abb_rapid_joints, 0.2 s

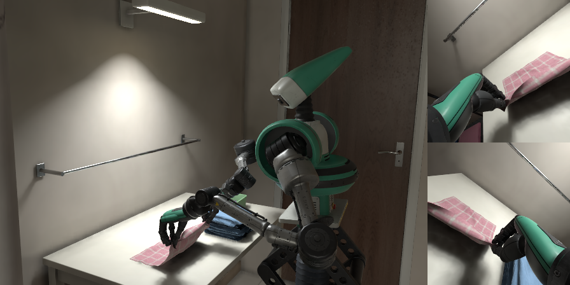R joints 77 3 -102 114 24 -105 113, 347 119 922, 21 4 -98, 98 -5 20, 0, tips 15 33 124, 22 46 124, 5 45 124, -13 47 122, -28 49 109. L joints -35 33 31 141 43 -59 7, 357 333 921, 19 -5 -98, -98 5 -19, 0, tips 15 -39 126, 22 -52 126, 3 -50 127, -13 -47 122, -27 -49 109. Torso joints 294. Base. Camera -242 1321 1414, 42 -90 -15, -91 -42 1
T_ROB_R: MoveAbsJ [77.3,3.2,-101.7,114.5,23.8,-104.7,112.9], vmax, fine, tool0;
T_ROB_R: g_MoveTo 0.0;
T_ROB_R: Set_thumb [14.7,33.3,123.8];
T_ROB_R: Set_index [21.6,45.7,124.1];
T_ROB_R: Set_middle [4.6,45.5,124.4];
T_ROB_R: Set_ring [-12.5,46.6,121.7];
T_ROB_R: Set_little [-27.8,49.3,109.3];
T_ROB_L: MoveAbsJ [-35.4,33.0,30.7,141.0,42.5,-59.2,7.1], vmax, fine, tool0;
T_ROB_L: g_MoveTo 0.0;
T_ROB_L: Set_thumb [15.3,-38.7,126.4];
T_ROB_L: Set_index [22.4,-51.6,126.0];
T_ROB_L: Set_middle [3.4,-49.8,126.7];
T_ROB_L: Set_ring [-12.8,-46.9,121.7];
T_ROB_L: Set_little [-27.4,-49.0,109.2];
Set_torso [294.0];
Set_base [0.0,0.0,0.0];

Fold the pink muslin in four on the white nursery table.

T_ROB_R: MoveAbsJ [77.4,3.7,-101.5,113.8,23.7,-103.7,112.3], vmax, fine, tool0;
T_ROB_R: Set_thumb [15.9,46.1,119.1];
T_ROB_R: Set_index [20.5,38.7,120.8];
T_ROB_R: Set_middle [4.7,43.5,123.7];
T_ROB_R: Set_ring [-12.5,47.3,121.7];
T_ROB_R: Set_little [-27.9,49.5,109.3];
T_ROB_L: MoveAbsJ [-33.5,33.9,29.2,139.9,41.7,-59.4,7.9], vmax, fine, tool0;
T_ROB_L: Set_thumb [16.4,-61.6,118.9];
T_ROB_L: Set_index [20.0,-39.7,122.1];
T_ROB_L: Set_middle [4.9,-42.9,123.1];
T_ROB_L: Set_ring [-12.7,-47.1,121.6];
T_ROB_L: Set_little [-27.4,-49.7,109.1];
Set_base [-0.1,0.0,0.0];
